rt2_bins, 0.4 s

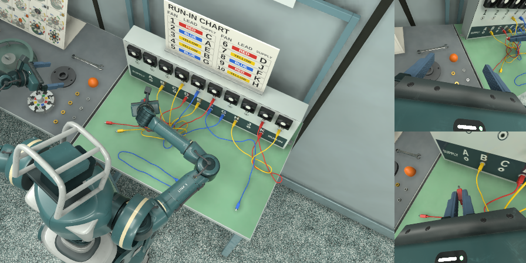R 525 51 127, 57 42 -71, 60 -80 0, 11. L 415 413 211, 75 -39 -53, -46 -89 0, 110. Base. Camera -130 -476 1593, 39 16 -90, 47 -88 4

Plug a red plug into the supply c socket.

0 161 98 114 129 128 50 255 128 128 128 128 128 128 0 128 128 128
